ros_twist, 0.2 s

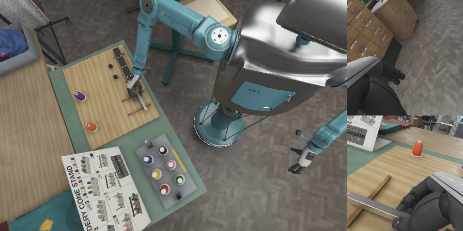R 177 -601 33, 36 35 -87, 70 -71 0, 10, tips 15 36 124, 21 60 126, 4 60 125. L 294 324 -14, 0 0 -100, -100 0 0, 96, tips 15 12 123, 21 -106 124, 4 -106 125. Base. Camera 510 -258 928, -29 -11 -95, -28 96 -3

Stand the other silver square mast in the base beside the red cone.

right_twist: {linear: {x: 0.005, y: 0.003, z: 0.124}, angular: {x: -0.19, y: -0.02, z: 0.16}}
right_gripper: {position: 0.000}
right_thumb: {thumb_x: 0.000, thumb_y: 0.000, thumb_z: 0.000}
right_index: {index_x: 0.000, index_y: 0.000, index_z: 0.000}
right_middle: {middle_x: 0.000, middle_y: 0.000, middle_z: 0.000}
left_twist: {linear: {x: 0.000, y: 0.000, z: 0.000}, angular: {x: 0.00, y: 0.00, z: 0.00}}
left_gripper: {position: 0.096}
left_thumb: {thumb_x: 0.000, thumb_y: 0.000, thumb_z: 0.000}
left_index: {index_x: 0.000, index_y: 0.000, index_z: 0.000}
left_middle: {middle_x: 0.000, middle_y: 0.000, middle_z: 0.000}
cmd_vel: {linear: {x: 0.000, y: 0.000}, angular: {z: 0.00}}
